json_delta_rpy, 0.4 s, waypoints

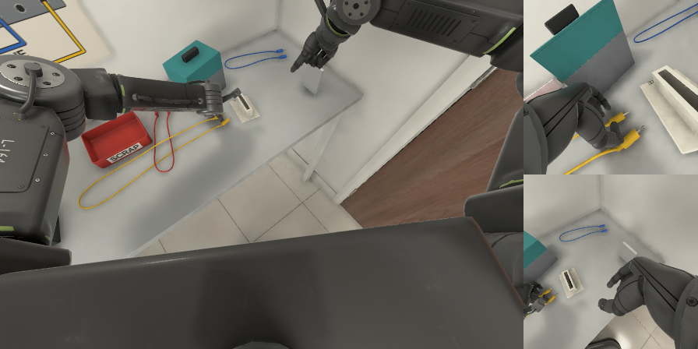R 554 -147 225, -6 59 -81, 76 -49 -42, 13, tips 13 21 104, 13 58 105, 6 36 62, -8 34 56, -18 33 50. L 620 86 13, 10 -17 -98, -86 -51 0, 14, tips 14 -21 90, 14 -58 92, 5 -36 63, -8 -34 55, -18 -33 50. Base. Head -7 64. Camera 116 -8 560, 43 -5 -90, -12 -99 0

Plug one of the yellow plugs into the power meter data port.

{"right": {"position": {"x": -0.3, "y": 0.1, "z": 0.1}, "thumb": {"thumb_x": 0.2, "thumb_y": 0.7, "thumb_z": 0.0}, "index": {"index_x": -0.2, "index_y": -0.6, "index_z": 0.0}, "middle": {"middle_x": -0.1, "middle_y": -0.1, "middle_z": 0.7}, "ring": {"ring_x": -0.8, "ring_y": 0.0, "ring_z": 0.0}, "little": {"little_x": 0.2, "little_y": 0.0, "little_z": 0.1}}, "left": {"position": {"x": 14.0, "y": 6.1, "z": -11.0}, "rotation": {"roll": 0.0, "pitch": -0.1, "yaw": 0.1}, "thumb": {"thumb_x": 0.0, "thumb_y": -0.6, "thumb_z": -0.5}, "index": {"index_x": -0.8, "index_y": 0.3, "index_z": -0.7}, "middle": {"middle_x": -0.8, "middle_y": 0.0, "middle_z": -0.5}, "ring": {"ring_x": -0.1, "ring_y": -0.4, "ring_z": 0.3}, "little": {"little_x": 0.2, "little_y": 0.0, "little_z": -0.5}}, "base": {"forward": 0.0, "left": -0.2, "turn_left": 0.0}}
